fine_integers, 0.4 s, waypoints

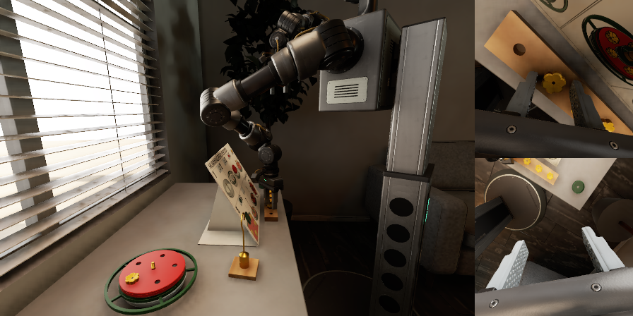R 388 27 496, 0 0 -100, 99 -15 0, 70. L 298 222 34, 0 0 -100, 94 -35 0, 42. Base. Camera -202 927 410, 68 -70 -20, -72 -69 -3
38797,2719,49563,23845,20415,-49,7000,29760,22199,3360,25781,17933,-57,4225,0,0,0

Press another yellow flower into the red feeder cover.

38782,2782,49569,23845,20415,-50,7000,29760,22199,3360,25770,17945,-43,0,-1,-1,2
